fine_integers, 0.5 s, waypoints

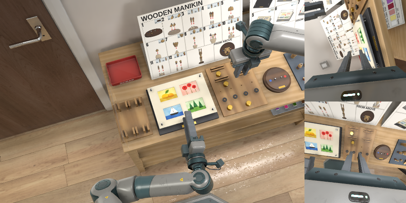R 629 -274 168, 0 0 -100, 1 -100 0, 22. L 539 -37 102, 96 -14 -26, -23 19 -96, 32. Base. Camera 218 136 1233, 35 -5 -94, -28 -96 -5
62918,-27366,16814,-31380,-124,53,2193,53888,-3666,10152,-11728,15878,-10682,3223,0,0,0

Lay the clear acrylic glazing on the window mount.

62917,-27380,16816,-31390,-121,58,2193,58277,1714,18238,-8513,22488,-7927,3223,-11,12,5
